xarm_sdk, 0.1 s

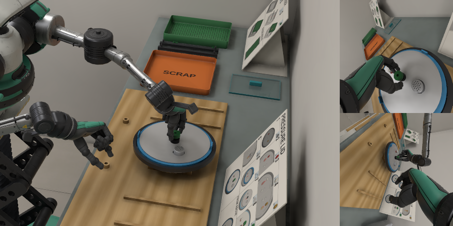R 460 -300 217, 63 -13 -76, 20 98 1, 24, tips 15 20 124, 15 74 126, 6 43 74, -10 40 66, -21 40 59. L 604 2 119, -1 0 -100, -27 -96 0, 33, tips 15 -23 125, 24 -71 126, 6 -71 125, -10 -40 66, -21 -39 60. Base. Camera 781 -1453 1149, -11 83 -55, 98 17 6
right.set_servo_cartesian([459.6, -300.1, 217.2, 179.6, 40.1, 167.9])
right.set_gripper_position(213)
right.move_thumb(15.0, 19.6, 124.4)
right.move_index(15.4, 73.8, 125.6)
right.move_middle(6.2, 43.4, 74.0)
right.move_ring(-9.6, 40.5, 66.0)
right.move_little(-21.5, 39.6, 59.3)
left.set_servo_cartesian([604.3, 2.3, 118.7, -180.0, 0.4, -16.0])
left.set_gripper_position(295)
left.move_thumb(14.8, -22.6, 124.5)
left.move_index(24.1, -70.6, 125.7)
left.move_middle(6.3, -71.3, 125.3)
left.move_ring(-10.0, -39.9, 65.7)
left.move_little(-21.3, -39.3, 59.7)
base.move(0.0, 0.0, 0.0)

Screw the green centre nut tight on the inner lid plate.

right.set_servo_cartesian([459.5, -300.1, 217.3, 179.6, 40.1, 167.9])
right.set_gripper_position(214)
right.move_thumb(15.1, 19.5, 124.4)
right.move_index(15.4, 73.7, 125.6)
right.move_middle(6.6, 43.9, 73.8)
right.move_ring(-9.6, 40.2, 65.5)
right.move_little(-21.2, 39.5, 58.6)
left.set_servo_cartesian([604.5, 2.2, 118.3, -180.0, 0.4, -19.0])
left.set_gripper_position(203)
left.move_thumb(14.8, -27.8, 124.5)
left.move_index(24.1, -64.6, 125.7)
left.move_middle(6.3, -67.0, 125.2)
left.move_ring(-10.0, -39.9, 65.9)
left.move_little(-21.1, -39.3, 59.7)
